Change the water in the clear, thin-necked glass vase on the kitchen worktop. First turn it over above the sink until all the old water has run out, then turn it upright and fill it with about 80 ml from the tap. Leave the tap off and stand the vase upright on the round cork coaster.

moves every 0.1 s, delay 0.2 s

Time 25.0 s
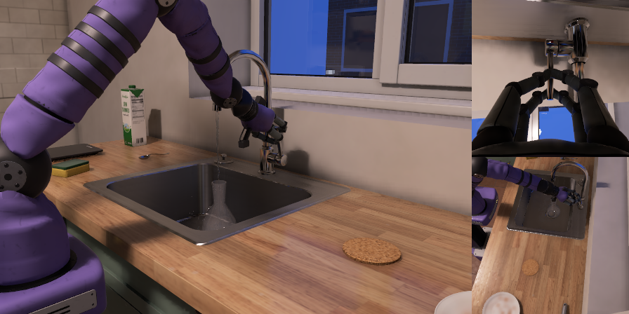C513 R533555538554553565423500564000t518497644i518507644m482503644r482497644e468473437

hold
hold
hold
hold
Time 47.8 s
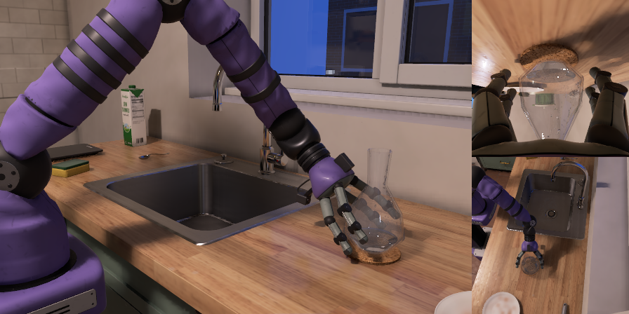C513 R564576423555568451566500575125t519429646i518570647m482570647r482430646e476476426

hold
R497497502i500501500m500501500r500499500
R493493505t500498500i500502500m500502500r500498500e495495498
R487488512i500503500m500503500r500497500e490492499
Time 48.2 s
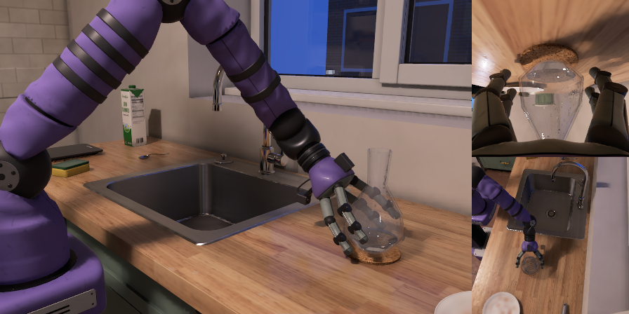C513 R563576423555568451566500575125t519429646i518570647m482570646r482430646e476476426

R481484517
R476477522t500498500i500502500m500502500r500498500
R474470522
R474467521500500500500
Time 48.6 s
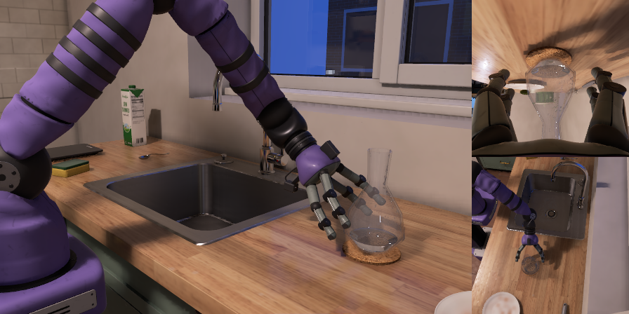C513 R557570429555568452566500575126t519427646i518573646m482573646r482426646e472473426

R475466520
R478469518
R482474513
R488482509
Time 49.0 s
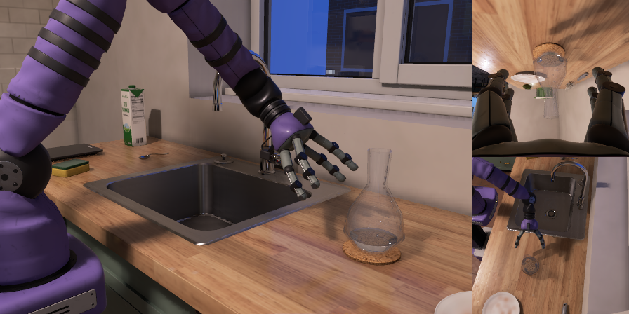C513 R545554440556568452565500576126t519426646i518574646m482574646r482426646e457463427

R492489506
hold
hold
R500500500
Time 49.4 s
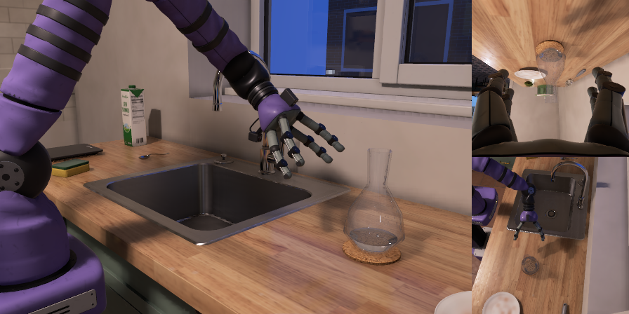C513 R541549443556568452566500576126t519426646i518574646m482574646r482425646e453461427

hold
hold
hold
hold
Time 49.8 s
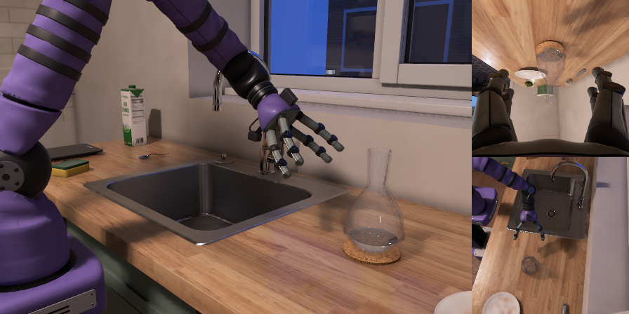C513 R541549443556568452566500575126t519426646i518574646m482574646r482426646e453461427

hold
hold
hold
hold
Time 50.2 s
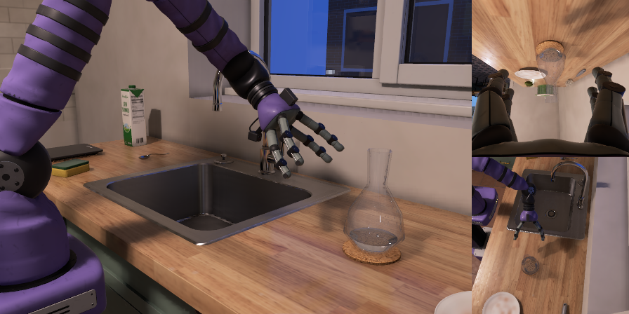C513 R541549443556568452566500575126t519426646i518574646m482574646r482426646e453461427

hold
hold
hold
hold
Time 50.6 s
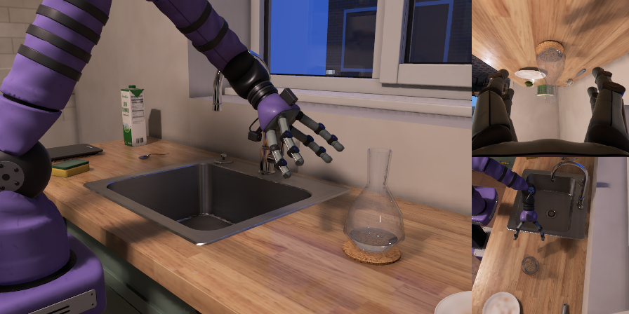C513 R541549443556568452566500575126t519426646i518574646m482574646r482426646e453461427

hold
hold
hold
hold
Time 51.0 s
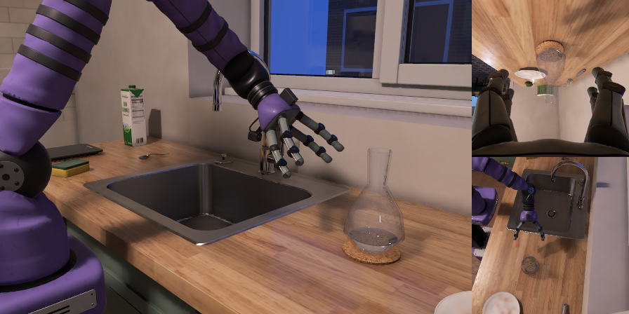C513 R541549443556568452566500575126t519426646i518574646m482574646r482426646e453461427

done
